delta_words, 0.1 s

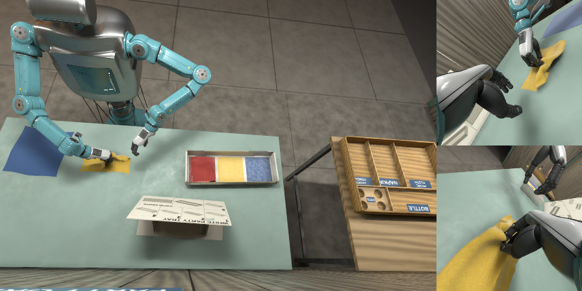R -432 1248 466, 0 100 0, 100 0 1, 0, tips 15 34 124, 21 49 124, 3 47 125. L -255 1164 504, -12 98 -17, 56 21 80, 45, tips 15 -16 124, 21 -77 126, 4 -77 126. Base. Camera 2076, 11 90 42, 99 -13 0

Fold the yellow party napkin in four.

R right 3 down 9 near 2 tipaway 0t501513496i499494497m501494497 L right 0t500500500i500500500
